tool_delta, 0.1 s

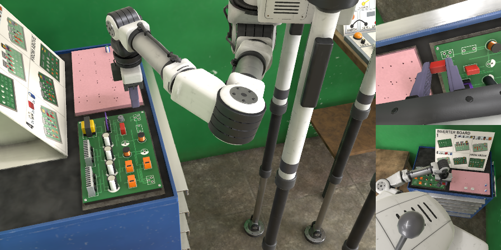R -156 704 827, 0 100 0, 23 0 -97, 25. Base. Camera 1732, -1 70 72, 100 2 0

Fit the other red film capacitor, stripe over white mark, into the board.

R501523500500500500475 B500500500
